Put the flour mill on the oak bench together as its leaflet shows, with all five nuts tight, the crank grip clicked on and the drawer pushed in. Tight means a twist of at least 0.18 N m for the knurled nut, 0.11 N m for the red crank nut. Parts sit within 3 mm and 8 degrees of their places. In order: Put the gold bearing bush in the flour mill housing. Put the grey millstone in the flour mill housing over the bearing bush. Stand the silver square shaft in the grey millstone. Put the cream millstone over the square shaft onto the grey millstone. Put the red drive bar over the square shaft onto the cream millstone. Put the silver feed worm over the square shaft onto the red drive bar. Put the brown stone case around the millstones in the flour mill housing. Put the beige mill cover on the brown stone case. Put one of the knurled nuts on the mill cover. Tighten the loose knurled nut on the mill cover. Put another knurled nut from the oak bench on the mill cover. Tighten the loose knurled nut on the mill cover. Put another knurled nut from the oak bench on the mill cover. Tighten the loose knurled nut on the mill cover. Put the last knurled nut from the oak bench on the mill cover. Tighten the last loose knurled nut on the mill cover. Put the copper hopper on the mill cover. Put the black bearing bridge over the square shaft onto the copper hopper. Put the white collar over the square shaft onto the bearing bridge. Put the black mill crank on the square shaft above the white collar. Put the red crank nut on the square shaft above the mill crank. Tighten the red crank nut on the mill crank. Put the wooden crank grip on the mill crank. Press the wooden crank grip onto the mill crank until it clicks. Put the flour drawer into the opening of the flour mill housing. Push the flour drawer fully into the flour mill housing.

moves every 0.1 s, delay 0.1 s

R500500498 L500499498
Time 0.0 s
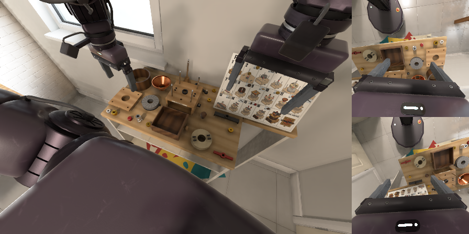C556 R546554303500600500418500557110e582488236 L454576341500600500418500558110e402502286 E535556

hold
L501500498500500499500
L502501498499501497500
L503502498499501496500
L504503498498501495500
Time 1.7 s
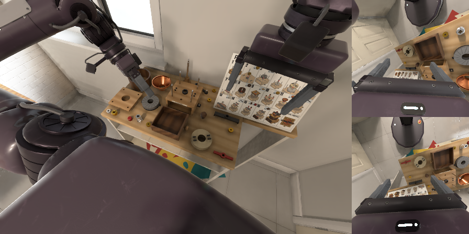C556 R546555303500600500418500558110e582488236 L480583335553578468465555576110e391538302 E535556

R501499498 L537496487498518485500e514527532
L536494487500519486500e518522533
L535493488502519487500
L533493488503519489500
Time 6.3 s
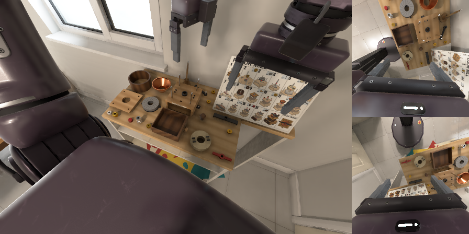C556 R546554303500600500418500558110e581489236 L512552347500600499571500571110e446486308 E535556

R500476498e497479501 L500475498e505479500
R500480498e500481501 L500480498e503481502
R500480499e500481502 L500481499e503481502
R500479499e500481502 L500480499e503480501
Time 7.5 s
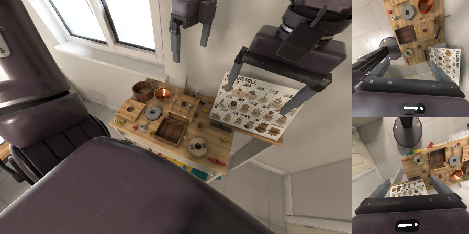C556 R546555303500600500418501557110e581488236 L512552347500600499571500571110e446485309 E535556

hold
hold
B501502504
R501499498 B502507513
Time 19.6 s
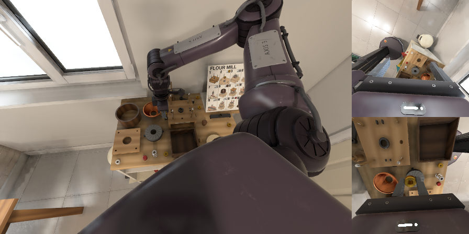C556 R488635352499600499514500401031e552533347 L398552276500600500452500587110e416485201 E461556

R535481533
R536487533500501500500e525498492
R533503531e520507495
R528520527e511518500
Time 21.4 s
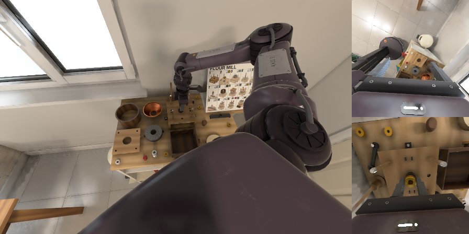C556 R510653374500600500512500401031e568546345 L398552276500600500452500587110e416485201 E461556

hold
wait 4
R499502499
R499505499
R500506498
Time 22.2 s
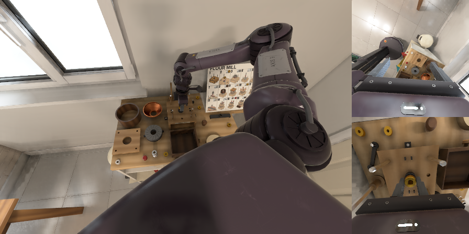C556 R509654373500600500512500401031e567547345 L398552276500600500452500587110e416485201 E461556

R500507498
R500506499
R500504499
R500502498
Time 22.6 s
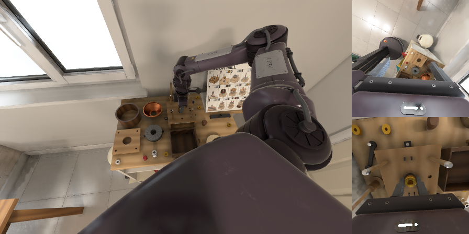C556 R509657373500600500512500401031e566548345 L398552276500600500452500587110e416485201 E461556

hold
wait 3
R500499499500500500514
R500499499500500500511
hold
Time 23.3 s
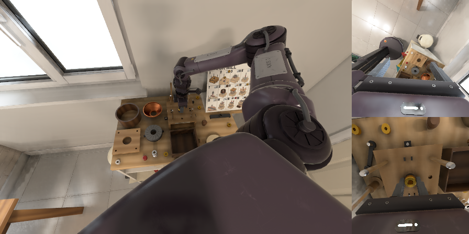C556 R509658373500600500512500401031e566548345 L398552276500600500452500587110e416485201 E461556

hold
hold
hold
R501495498
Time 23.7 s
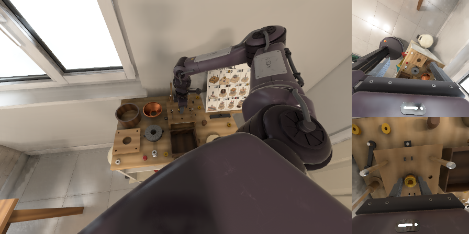C556 R509658373500600500512500401042e566548345 L398552276500600500452500587110e416485201 E461556

R501489498
R500481499
R499472499
R496463496
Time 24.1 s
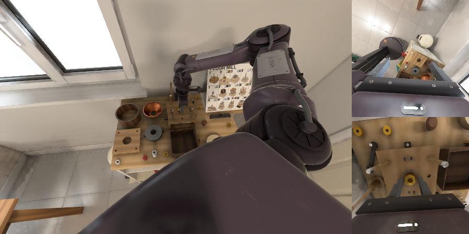C556 R509652373500600500512500401042e569546344 L398552276500600500452500587110e416485201 E461556

R490457491e499485499
R479460483500500500540e490485502
R469472475500500500540e481488505
R462487470500500499540
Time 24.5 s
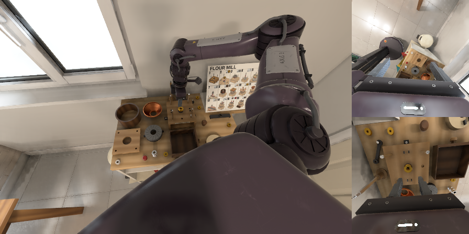C556 R504636370499600500512500401042e569541344 L398552276500600500452500587110e416485201 E461556

R459500468499500499540
R458509468499499500540
R460515469500499500540
R463521471500500500536e457507505
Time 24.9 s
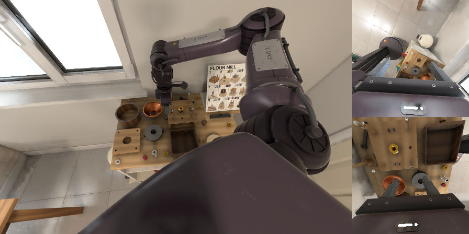C556 R485636355500600500512500401081e551540348 L398552276500600500452500587110e417485202 E461556

R466527473500500501500
R472534477
R479539483
R488538489
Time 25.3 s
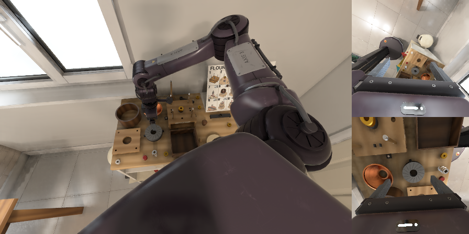C556 R472647345500600500512500401110e538545349 L398551276500600500452500587110e417485202 E461556

R495533495
R499525498
R500516498e491507498
R501508499
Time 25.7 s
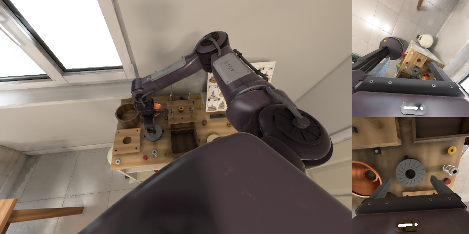C556 R468662342500600500513500401110e531554348 L398551276500600500452500587110e417485201 E461556

hold
hold
hold
hold
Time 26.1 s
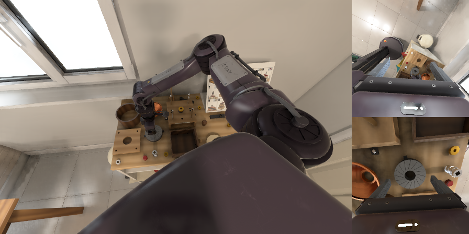C556 R468665342500600500512500401110e530555348 L398552276500600500452500587110e416485201 E461556

hold
hold
R501500500
hold
hold
R501499499
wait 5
R501505499
R500511499
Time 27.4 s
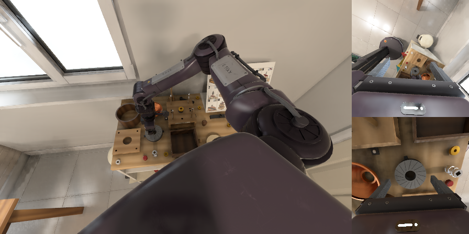C556 R468665342500600500512500401110e530555348 L398552276500600500452500587110e416485201 E461556

R500517499500499500500
R501520499
R501519499
R500515499
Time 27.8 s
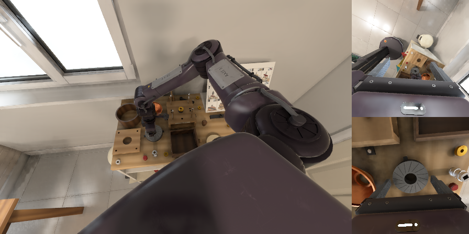C556 R468674342500600500513500401110e528560347 L398552276500600500452500587110e416485201 E461556

R500509499
R501505500
hold
R501500499
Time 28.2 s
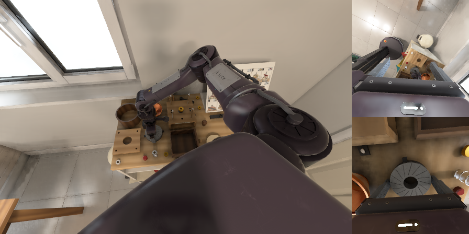C556 R468678342500600500513500401110e527562346 L398552276500600500452500587110e416485201 E461556

R501499499500500500481
hold
hold
hold
hold
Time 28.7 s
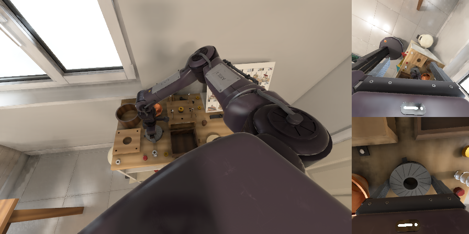C556 R468678342500600500513500401102e527562346 L398552276500600500452500587110e416485201 E461556

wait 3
R500493499
R500485499
R500471500e505483504
R501458499e506478504
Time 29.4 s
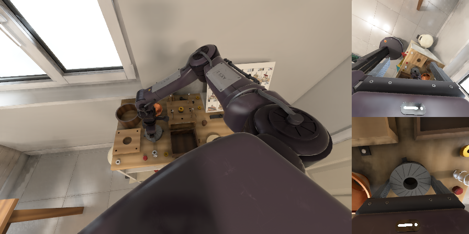C556 R468675342500600500513500401102e528561346 L398552276500600500452500587110e416485201 E461556

R502451499500501500500e510475503 Le499499504
R502449501500502500500e511473503
R508450504500502500500e515476502 Le501502506
R512449509500503500500e521476501
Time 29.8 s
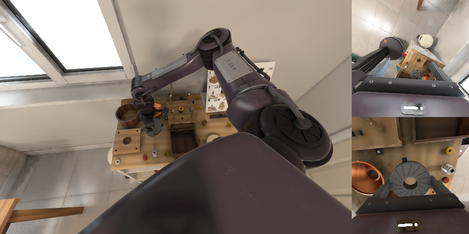C556 R469655342500600500512500401102e533549348 L398552276501600500452500587110e417485201 E461556

R520455514500503500500e526480500
R526461518500503500500e531484499
R532467522500504500500e534487497
R535472525500504500500e532483494
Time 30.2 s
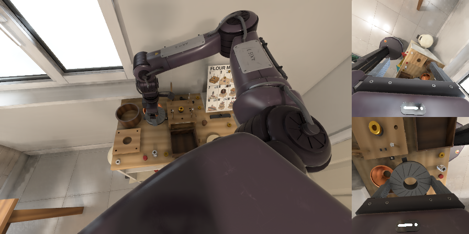C556 R477636349500600500507500400102e546541348 L398552276500600500452500587110e417485201 E461556

R537477526500504500500e530483492
R538480527500504500500
R539487528500503500500
R539496527500503499500
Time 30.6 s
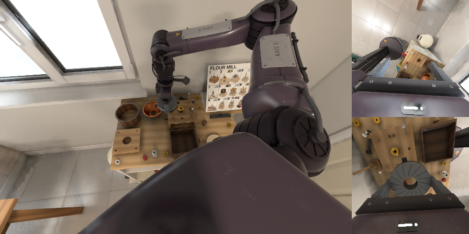C556 R493626361499600500501500400102e562534345 L398551276500600500452500587110e417485201 E461556

R534512524501503499500
R527527519501503500500
R516536511501503500500
R507539503
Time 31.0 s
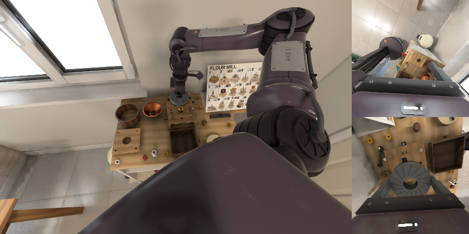C556 R507631372500600500497500400102e571539342 L398551276500600500452500587110e416485201 E461556

R501534499
R499525498
R499516498
R500509497
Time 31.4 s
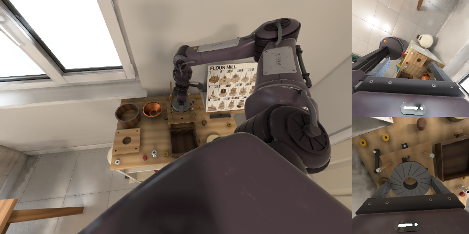C556 R509647374500600500495500400102e569544344 L398552276500600500452500587110e416485201 E461556

hold
hold
hold
hold
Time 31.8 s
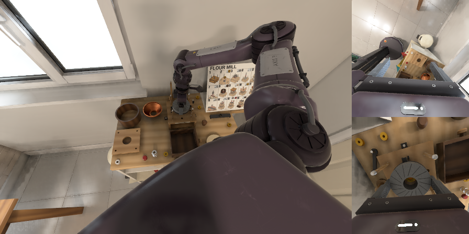C556 R509650373500600500495500400102e568545344 L398551276500600500452500587110e416485201 E461556

hold
hold
R499497498
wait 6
R500500498499500500500
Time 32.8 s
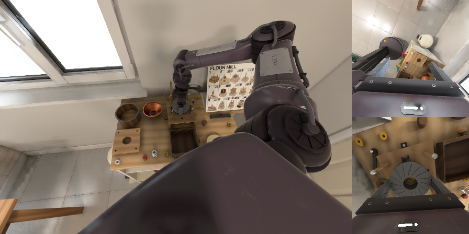C556 R509650373500600500495500400102e568545344 L398551276500600500452500587110e416485201 E461556

R501503498499499500500
R501505498
R500506498
R500506498
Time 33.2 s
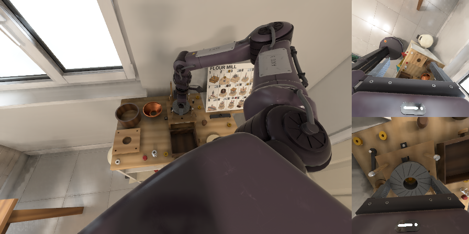C556 R509653373500600499496499400102e567546345 L398551276500600500452500587110e416485201 E461556

R500506498
R500506498
R500505498
R500503499
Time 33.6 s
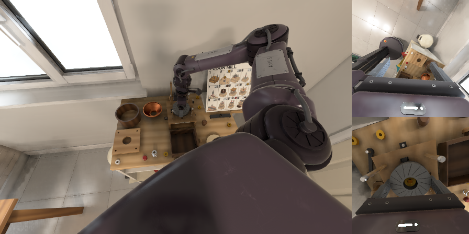C556 R509656373500600499496499400102e566548345 L398551276500600500452500587110e416485201 E461556

R500504498
hold
R500502498
hold
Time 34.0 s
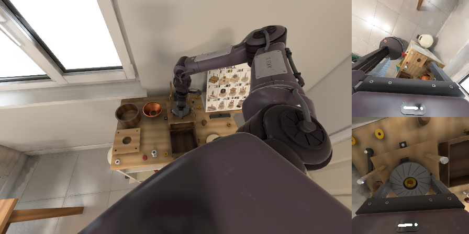C556 R509657374499600499496499400102e566548346 L398551276500600500452500587110e416485202 E461556

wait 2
R500500498
R500497498
R500495498
R500494498
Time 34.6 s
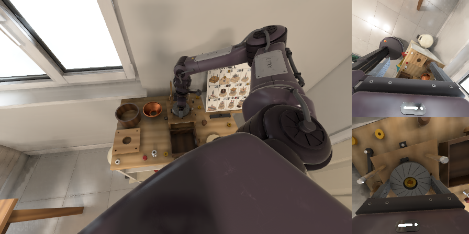C556 R509657373500600499496499400102e566548345 L398552276500600500452500587110e416485201 E461556

hold
R500496498
hold
hold
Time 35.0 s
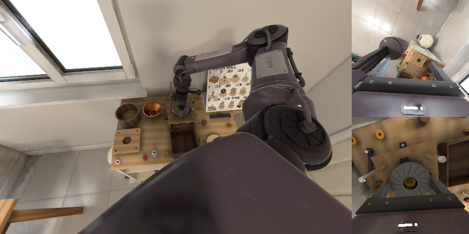C556 R509656373500600499496499400102e567548345 L398551276500600500452500587110e416485201 E461556

hold
hold
hold
hold
R500497498501501498500
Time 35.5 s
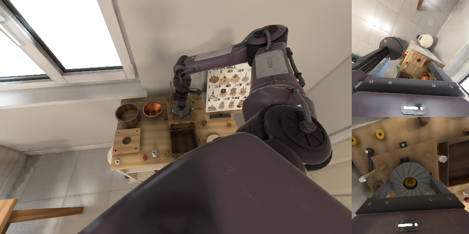C556 R509656373500600499496499400102e566548345 L398551276500600500452500587110e416485201 E461556

R500498499501501497500
R499499499500501497500
R499501499500501498500
R500502499
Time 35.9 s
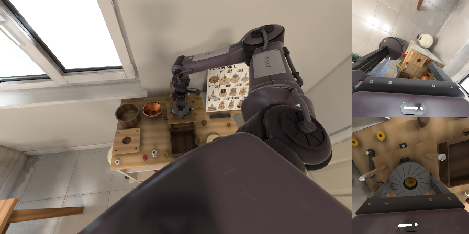C556 R509657373503600500495500400102e564548346 L398551276500600500452500587110e416485201 E461556

R501502498
R500501498
hold
hold
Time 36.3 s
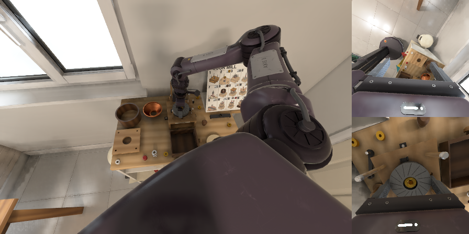C556 R509658373504600500494500400102e563548346 L398551276500600500452500587110e416485201 E461556

hold
hold
R501500498500500500514
hold
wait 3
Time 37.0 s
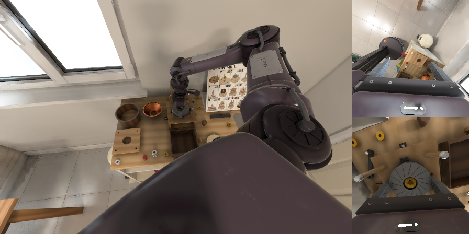C556 R509658373505600500494500400102e563548346 L398552276500600500452500587110e416485201 E461556

R500500499
R500498499
R499492499
R499485499
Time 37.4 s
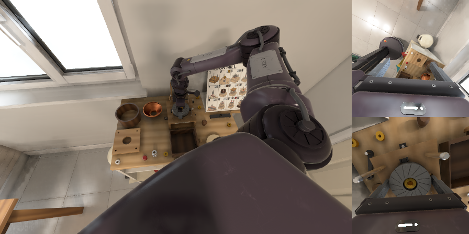C556 R509658373505600500494500400110e563548346 L398551276500600500452500587110e416485201 E461556

R499477501500502501500
R498471504500504501500
R495470510500510500500
R493473516501516500460
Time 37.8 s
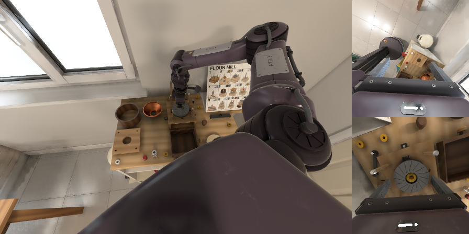C556 R508648375504600500489500401110e565545346 L398551276500600500452500587110e416485201 E461556

R490474522501521500460
R488474526501525501460
R488476527501527501500
R489478527501527501460e475488504
